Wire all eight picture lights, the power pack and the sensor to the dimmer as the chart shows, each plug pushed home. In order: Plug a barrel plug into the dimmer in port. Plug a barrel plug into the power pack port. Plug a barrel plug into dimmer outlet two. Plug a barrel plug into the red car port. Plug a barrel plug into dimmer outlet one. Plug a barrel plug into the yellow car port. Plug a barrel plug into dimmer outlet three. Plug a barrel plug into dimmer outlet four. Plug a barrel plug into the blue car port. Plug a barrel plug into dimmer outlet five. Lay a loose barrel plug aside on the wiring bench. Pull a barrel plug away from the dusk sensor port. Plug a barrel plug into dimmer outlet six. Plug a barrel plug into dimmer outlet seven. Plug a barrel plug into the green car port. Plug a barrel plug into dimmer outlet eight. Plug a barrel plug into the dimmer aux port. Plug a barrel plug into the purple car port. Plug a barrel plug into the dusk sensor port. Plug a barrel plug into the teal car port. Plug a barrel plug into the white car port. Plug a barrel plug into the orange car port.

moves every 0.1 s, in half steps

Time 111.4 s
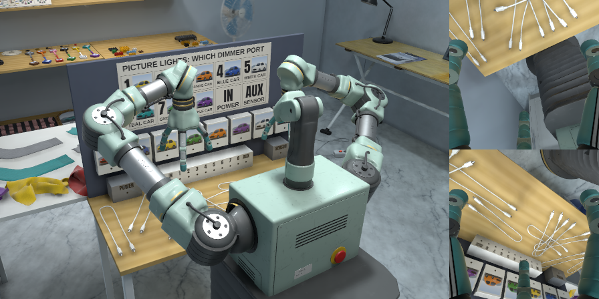C528 R550661575500600500415500448142t500418647i571541647m429541647e614630583 L471657547500600500585500552142t500582647i571459647m429459647e429610491

R499498498 L499498496
Rt500508503i497498502m503498502
Rt500537510i482492507m517490507
R501496496t500569507i462482510m536479510 L500498498
Rt500592489i451476507m547472508
Rt500581476i455477502m542475503
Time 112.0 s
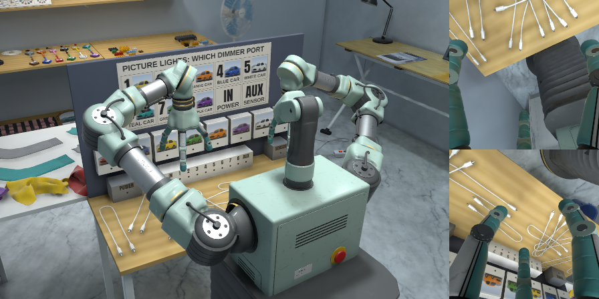C528 R550661575500600500415500448062t500482655i541527656m457524656e614630583 L471657547500600500585500552142t500582647i571459647m429459647e429610491

Rt500548478i472485499
Rt500519488i494497500m510494499
Rt500505496i498499499m500500499
Rt500496502i496496492m504498491
Rt500480512i491492474m506497474
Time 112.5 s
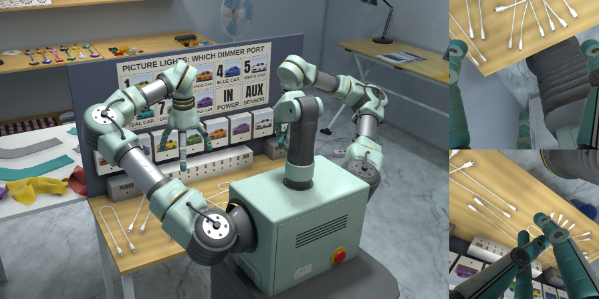C528 R551661575500600500415500448030t500529634i515513654m483509655e614630583 L471657547500600500585500552142t500582647i571459647m429459647e429610491

Rt500473514i499496459m502500458
Rt500479509i506500463m496503462
Ri506505473
Rt500493502i502503490m498503491
Rt500495501i503502497m498501496
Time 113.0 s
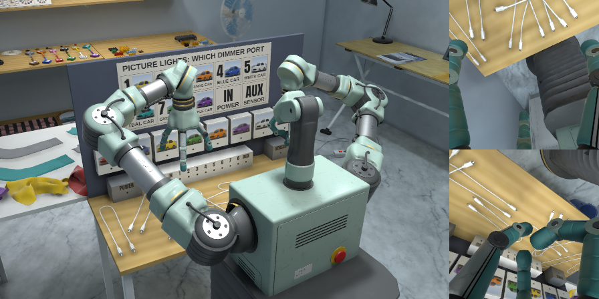C528 R551661575500600500415500448011t500504646i515509610m485509610e614630583 L471657547500600500585500552142t500582647i571459647m429459647e429610491

Rt500498500i499500499m499501498
Rt500494501i492496503
Rt500485503i492496503
Rt500485503i492495503
Rt500485503i492495502
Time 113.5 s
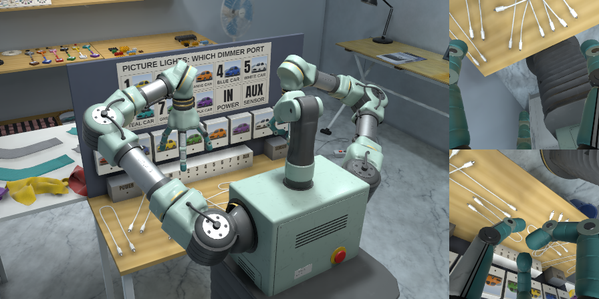C528 R551661575500600500415500448010t500491648i509506614m484510608e614630583 L471657547500600500585500552142t500582647i571459647m429459647e429610491

Rt500485502i495497503
Rt500485501i497498504
Rt500486500i500500506
Rt500493499i501500506
Rt500498498i501501507
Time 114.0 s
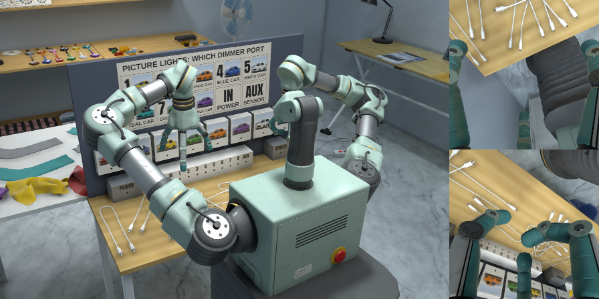C528 R551661575500600500415500448020t500471650i505503620m484510608e614630583 L471657547500600500585500552142t500582647i571459647m429459647e429610491

Rt500503498i502501507
Rt500504498i502501507
Rt500504497i503502507
Rt500504497i503502507
Rt500504497i504502506
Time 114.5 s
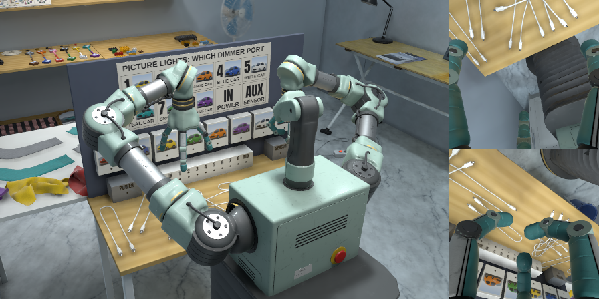C528 R551661575500600500415500448020t500476646i508505631m484510608e614630583 L471657547500600500585500552142t500582647i571459647m429459647e429610491

Rt500504497i504502506
Rt500504497i504502506
R499496494t500504497i504503506
Rt500504497i505503506
Rt500503497i505503505
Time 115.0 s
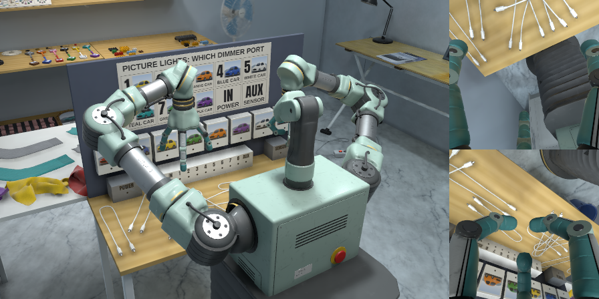C528 R551661574500600500415500448021t500482641i515509640m484510608e614630583 L471657547500600500585500552142t500582647i571459647m429459647e429610491

R499496496i505503505
Ri505503505
hold
Rt500493500i508505501
Ri507504500
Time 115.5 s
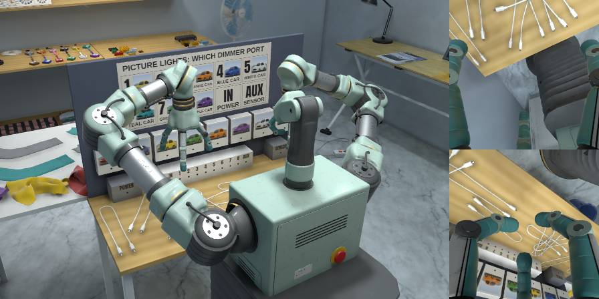C528 R550661574500600500415500448026t500482639i522513647m484510608e614630583 L471657547500600500585500552142t500582647i571459647m429459647e429610491

hold
Rt500498500
hold
hold
Rt500501499
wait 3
Lt500497500i495503501m505503501
Lt500481506i481511506m519511506
Lt500468508i478512506m522512506
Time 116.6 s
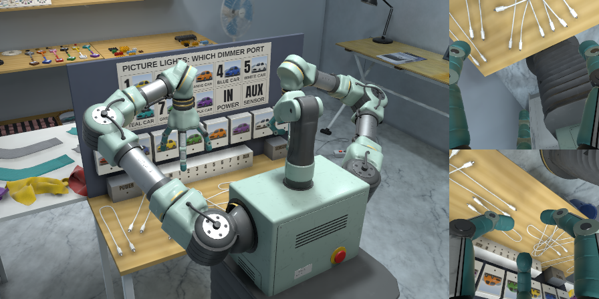C528 R550661574500600500415500448033t500477638i528516647m484510608e614630583 L471657547500600500585500552137t500577648i566462648m434462648e429610491

Lt500468506i478513504m522513504
Lt500479502i478513502m522513502
Lt500489500i481511500m522513500
Lt500491498i484509498m521512498
Lt500491497i489506497m521512496
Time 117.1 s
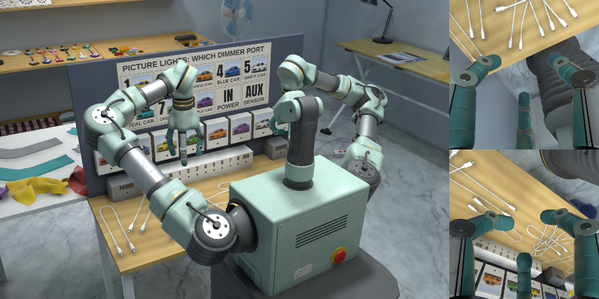C528 R550661574500600500415500448033t500477638i528516647m484510608e614630583 L471657547500600500585500552064t500543654i534480652m468481652e429610491

Lt500489496i492505497m521512494
Lt500488494i493504496m520511492
Lt500490496i494504497m519511491
Lt500494497m518511489
Li498501499m517510487
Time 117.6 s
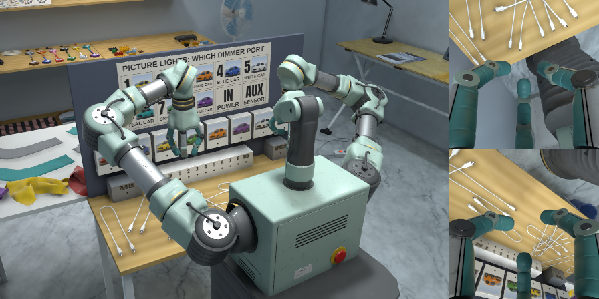C528 R550661574500600500415500448033t500477638i528516647m484510608e614630583 L471657547500600500585500552023t500527647i524486647m497498642e429610491

Lm516509486
Lm515508485
L499496496m511506486
L499496494m507504488
Lm504503491
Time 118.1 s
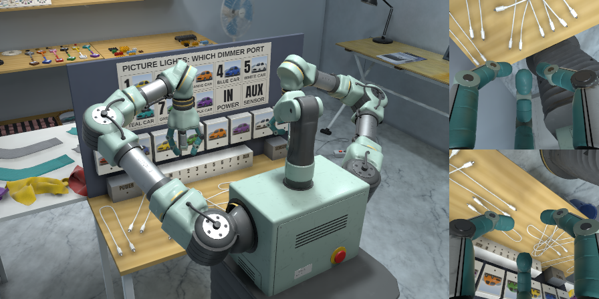C528 R550661574500600500415500448033t500477638i528516647m484510608e614630583 L470657546500600500585500552032t500526647i523487647m516509621e429610491

Lm502502492
Lm502501492
Lm501500492
Lt500496497m501500493
Rt500498501i502501501m499500504 Lt500495497m500500493
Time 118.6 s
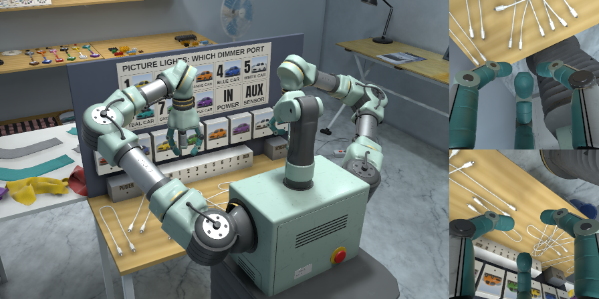C528 R550661574500600500415500448033t500477638i528516647m484510608e614630583 L471657546500600500585500552034t500526646i523487647m519511609e429610491

Rt500484508i512507504m492505521 Lt500496497m500500493
Rt500464512i528516504m471517537 Lt500496497m499500493
Rt500454508i537521500m456525534 Lt500497497m499500493
Rt500460501i533519496m453527518 Lm499499493
Rt500472496i520511495
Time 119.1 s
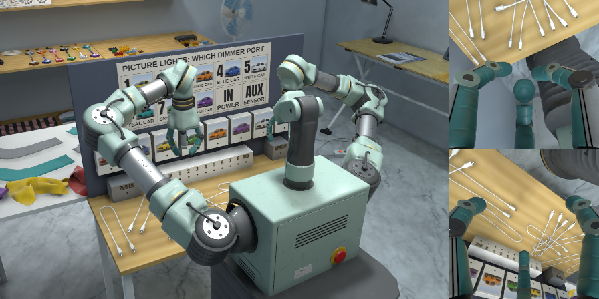C528 R550661574500600500415500448120t500432650i562536650m444533648e614630583 L471657546500600500585500552029t500519641i523487647m518511598e429610491

Ri509505497
Lm500500499
Rt500498500
hold
Rt500508501i496498500m504498500
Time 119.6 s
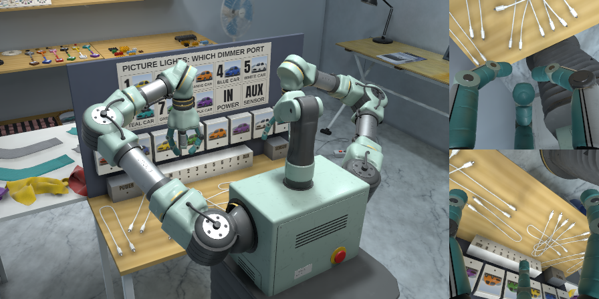C528 R550661574500600500415500448142t500418647i571541647m429541647e614630583 L471657546500600500585500552028t500519641i523487647m518510596e429610491

Rt500522506i483490505m518490505
Rt500532507i478488506m522487506
Rt500532505i478488504m522487504
Rt500524502i478487502m522487502
Rt500515499i478487500m522487500
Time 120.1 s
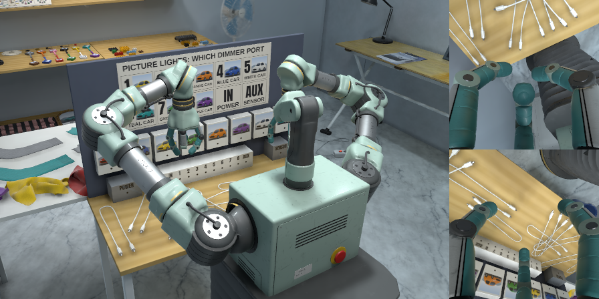C528 R550661574500600500415500448084t500455654i546527652m455526652e614630583 L471657546500600500585500552028t500519641i523487647m518510596e429610491

Rt500510498i481488498m521488498
Rt500509497i486492497m521488496
Rt500511495i490494496m521488494
Rt500510495i492496496m520488492
Rt500507496i495497497m519489490
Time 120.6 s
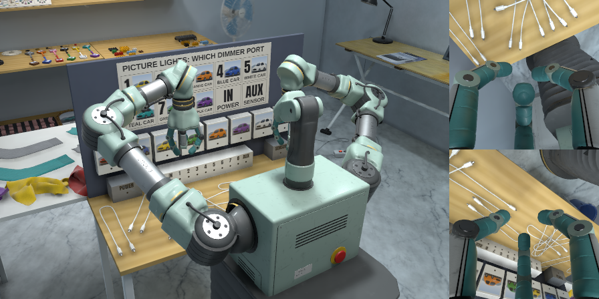C528 R550661574500600500415500448032t500472648i524514648m486508647e614630583 L471657546500600500585500552028t500519641i523487647m518510596e429610491

Rm518489489
Rm517490487
Rm516491486
Rm515492485
Rm511494486
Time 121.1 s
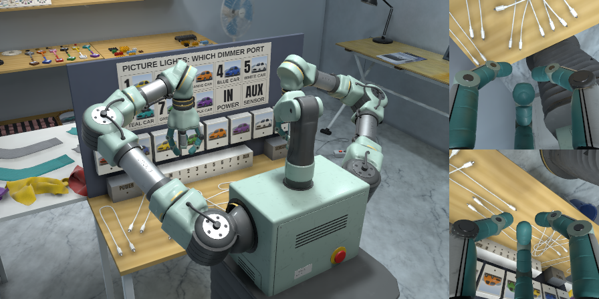C528 R550661574500600500415500448026t500475647i522512647m511494629e614630583 L471657546500600500585500552028t500519641i523487647m518510596e429610491

Rm507496488
Rm504498490
Rm502499491
Rm501499492
Rm501499492
